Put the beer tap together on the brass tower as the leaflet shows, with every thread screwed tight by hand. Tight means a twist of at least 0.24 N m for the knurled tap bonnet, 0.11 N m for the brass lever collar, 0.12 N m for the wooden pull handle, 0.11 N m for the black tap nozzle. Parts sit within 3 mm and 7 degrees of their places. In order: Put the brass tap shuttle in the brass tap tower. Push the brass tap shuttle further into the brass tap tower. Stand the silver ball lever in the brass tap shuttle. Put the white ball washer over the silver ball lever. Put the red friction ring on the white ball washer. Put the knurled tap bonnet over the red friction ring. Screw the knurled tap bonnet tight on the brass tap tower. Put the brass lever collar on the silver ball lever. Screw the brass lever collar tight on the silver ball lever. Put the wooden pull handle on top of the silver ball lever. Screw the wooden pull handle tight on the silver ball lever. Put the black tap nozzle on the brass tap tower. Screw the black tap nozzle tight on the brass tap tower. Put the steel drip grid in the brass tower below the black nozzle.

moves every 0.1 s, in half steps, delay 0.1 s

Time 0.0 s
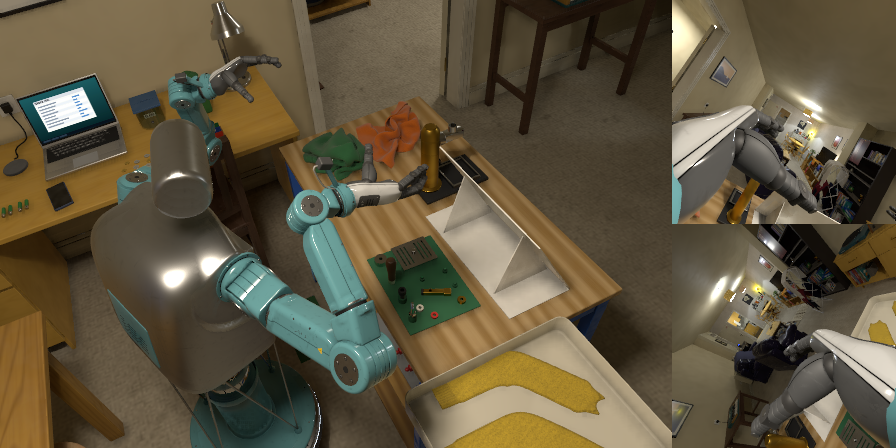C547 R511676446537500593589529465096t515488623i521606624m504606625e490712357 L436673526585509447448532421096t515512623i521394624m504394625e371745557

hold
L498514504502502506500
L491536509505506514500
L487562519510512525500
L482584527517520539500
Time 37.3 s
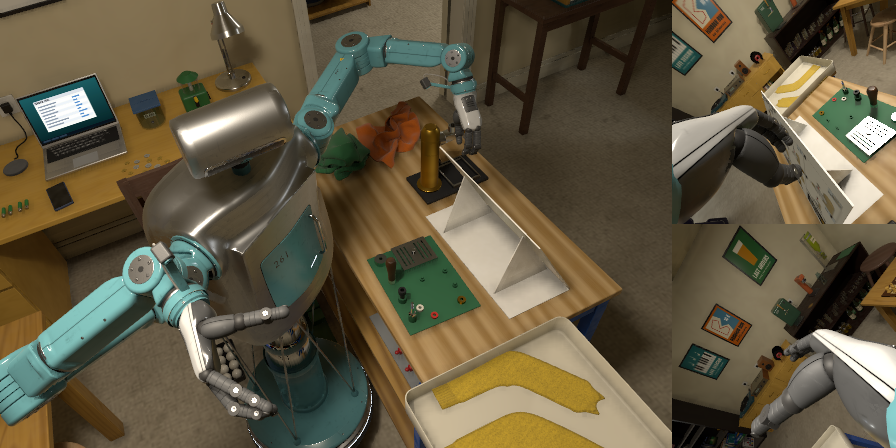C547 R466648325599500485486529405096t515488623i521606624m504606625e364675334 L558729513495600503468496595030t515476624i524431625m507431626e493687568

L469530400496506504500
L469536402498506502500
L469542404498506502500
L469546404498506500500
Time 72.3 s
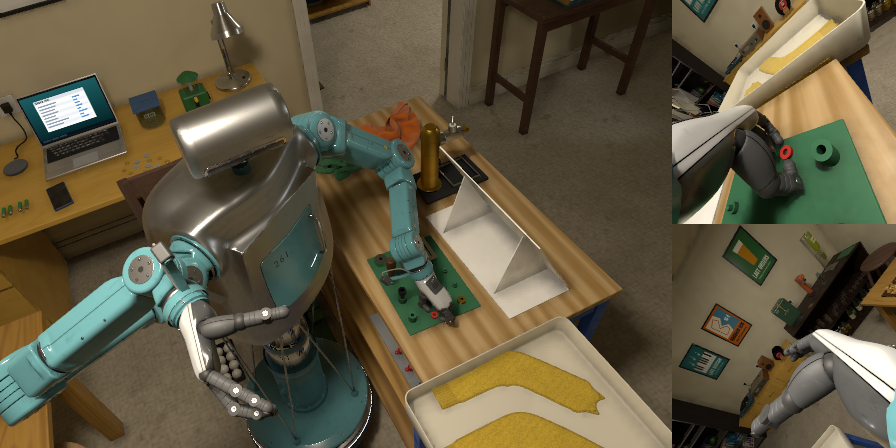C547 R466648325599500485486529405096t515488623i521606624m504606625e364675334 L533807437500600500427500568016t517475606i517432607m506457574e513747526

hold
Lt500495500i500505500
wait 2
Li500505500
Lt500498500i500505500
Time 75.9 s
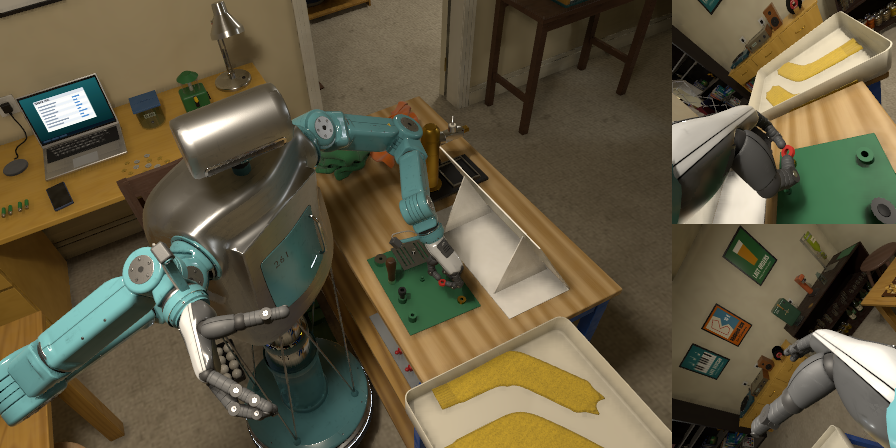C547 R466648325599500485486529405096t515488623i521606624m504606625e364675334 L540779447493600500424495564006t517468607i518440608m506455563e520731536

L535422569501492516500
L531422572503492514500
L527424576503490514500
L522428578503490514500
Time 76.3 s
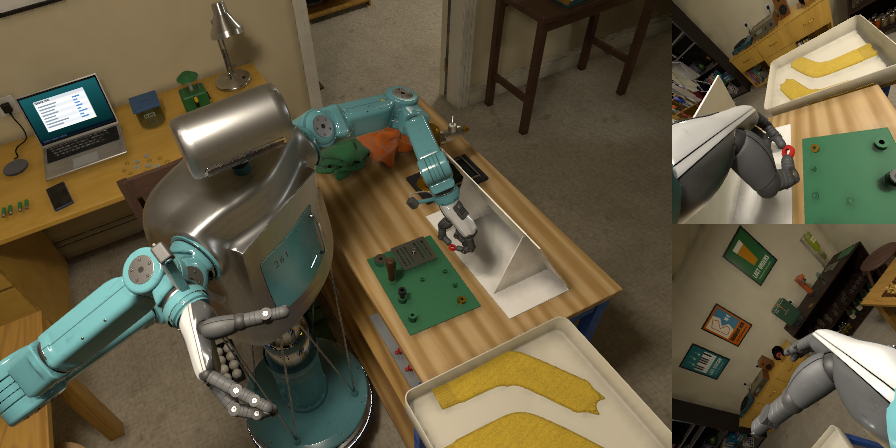C547 R466648325599500485486529405096t515488623i521606624m504606625e364675334 L547762461483599500421486559005t517468606i518440608m506455563e519715548

L518430582503490512500t500498499i500503500
L514430583503490510500t500500501i500499502m500501512
L510434587503490508500t500497502i500502502
L506436589504490506500t500497502i500503502
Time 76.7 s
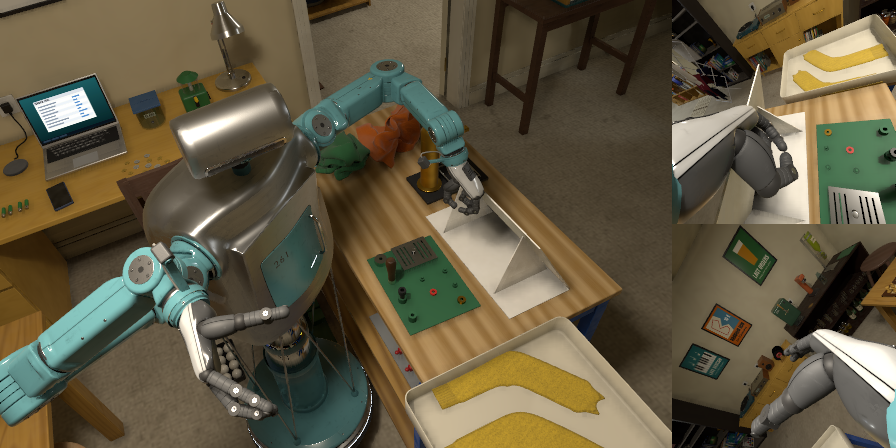C547 R466648325599500485486529405096t515488623i521606624m504606625e364675334 L550747479474597500418478553000t517465605i519445606m506456565e511700558

L505442591504490502500t500496501
L507448595504490500500t500496500i500503500
L507456599502490498500t500496500e426442527
L509462603502490496500t500496500i500502499
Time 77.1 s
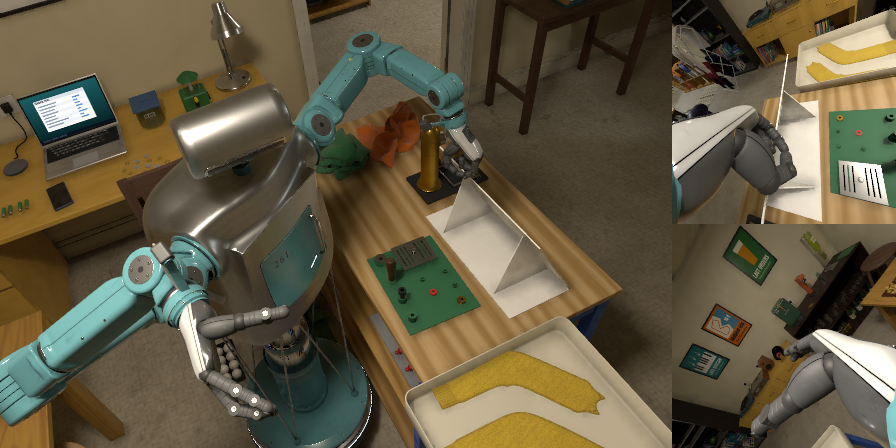C547 R466648325599500485486529405096t515488623i521606624m504606625e364675334 L552735498473596500415476546000t518461607i519447608m506457574e498684566

L510472607504490494500t500500499
L512480607504490494500t501498498i501505498m500500498
L512488607503490492500t501496497i501506497m500500497
L512496609503490490500m500500497
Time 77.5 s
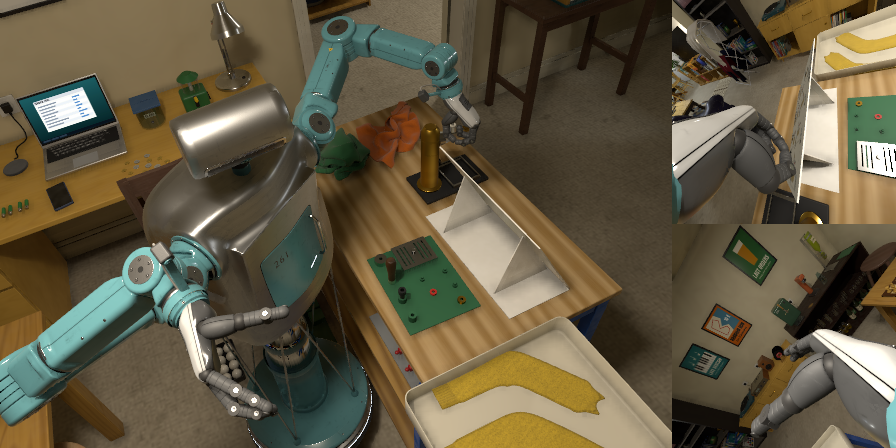C547 R466648325599500485486529405096t515488623i521606624m504606625e364675334 L554728520476597500411478540000t517460606i519448608m506457574e483675569

L514502609505490488500m500500497
L514506607503492486500m500500497
L514510607503492486500m500500497
L514512607503492488500m500500497
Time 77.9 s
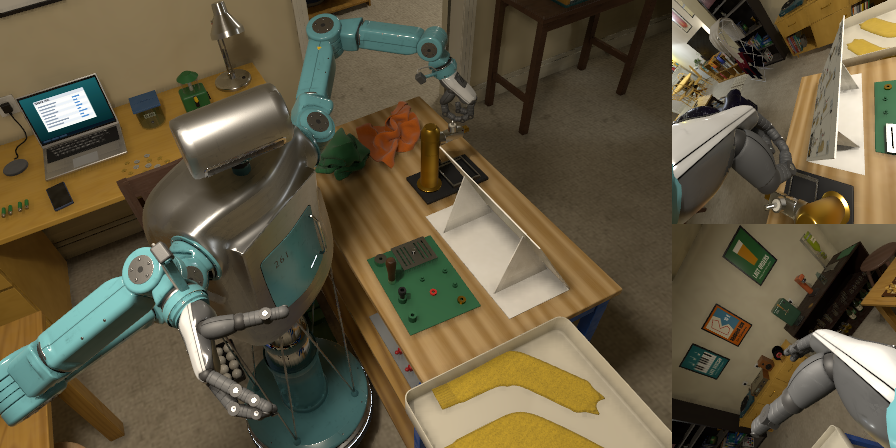C547 R466648325599500485486529405096t515488623i521606624m504606625e364675334 L557728543485599500407485533000t518460606i519449608m507456570e473674571

L515518601503492490500m500500497
L514528587503494492500m500500497
L508540559502496494500m500500497
L504548530m500500497
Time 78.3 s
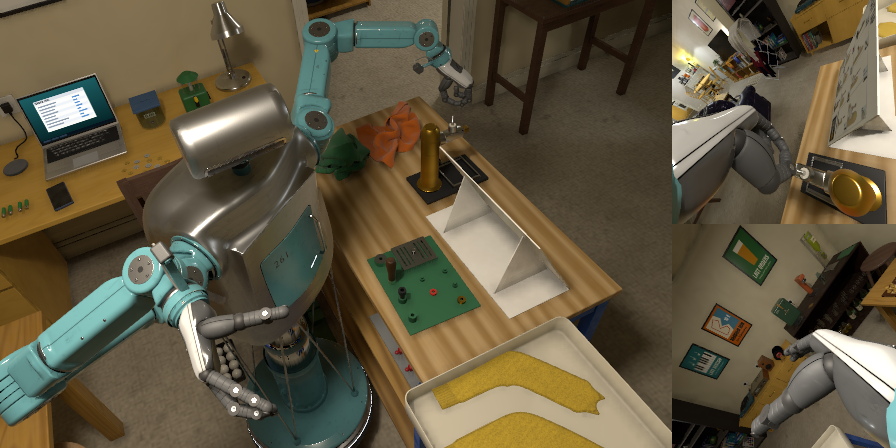C547 R466648325599500485486529405096t515488623i521606624m504606625e364675334 L560732565492600500404492528000t518460606i519449608m507456566e470678572

L501544512500498498500m500499498
L502536502m500499498
L500520498m500499499
hold
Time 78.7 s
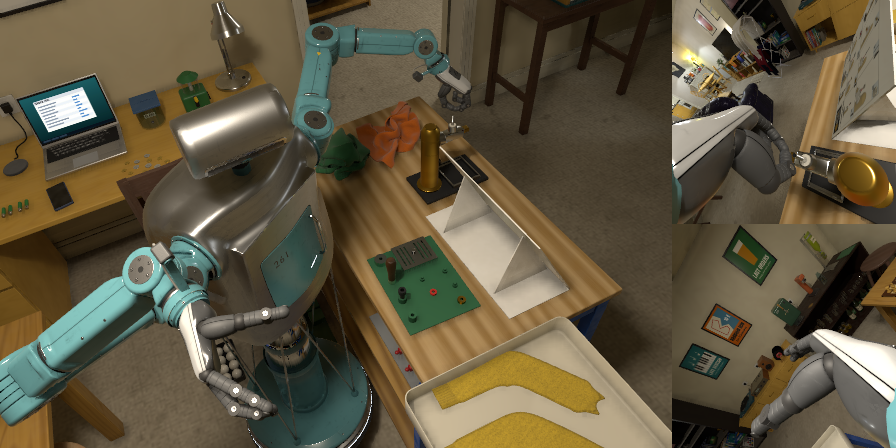C547 R466648325599500485486529405096t515488623i521606624m504606625e364675334 L561741569494600500404494527000t518460606i519449608m507456563e471681573

L500500500
hold
hold
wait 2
L500480498t500498499i500502498m500500501
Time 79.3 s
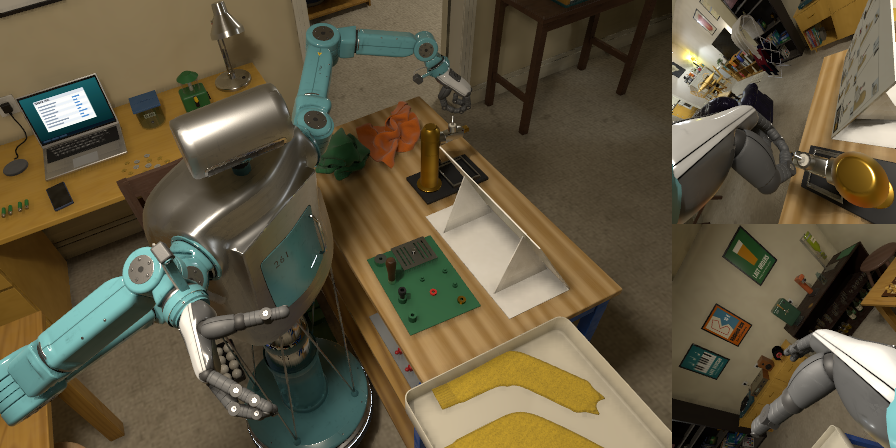C547 R466648325599500485486529405096t515488623i521606624m504606625e364675334 L561742569494600501404494526000t518460606i519449608m507455563e471681573

L501460492500504500500t500504500i499494499m500502503
L496450470500510502500t499511500i498486500m500500506
L492450443500514502500t499512501i498486500m500501507
L488454421500518502500t500510501i499488500
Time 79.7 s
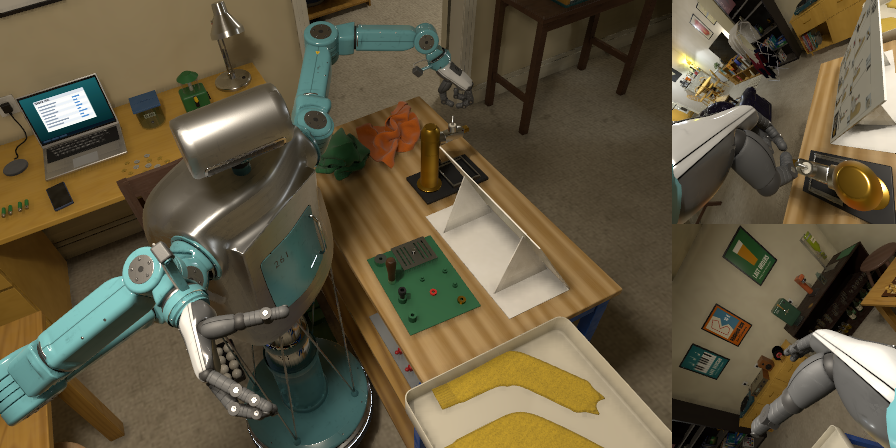C547 R466648325599500485486529405096t515488623i521606624m504606625e364675334 L560734564493600501405493531003t517466606i518440608m507456567e471680573

L485460407498520504500t500507501i499494500m499500506
L481474398498524506500t500503500
L480490394498526506500
L480506394496528504500m500500501
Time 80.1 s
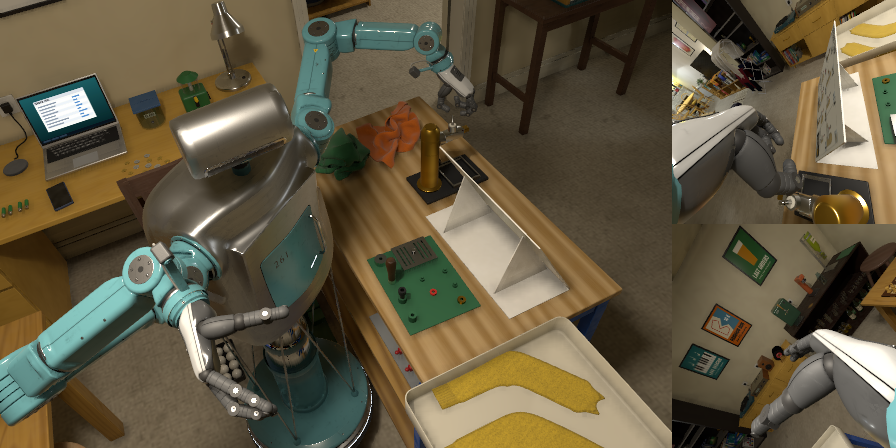C547 R466648325599500485486529405096t515488623i521606624m504606625e364675334 L557727544491600502412491546015t517474607i517432608m506456574e471677572

L477518396496528504500
L477530398496530504500
L477538400496530504500
L477544402494530502500
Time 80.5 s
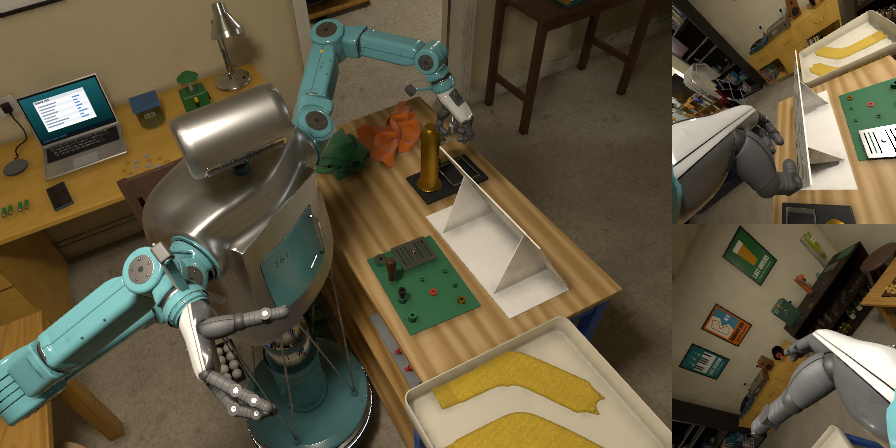C547 R466648325599500485486529405096t515488623i521606624m504606625e364675334 L552731522488599502423490564015t517474607i517432608m506456574e476678572

L477548404494532500500
L477552406494532500500
L477554408496532500500
L476556410496532498500
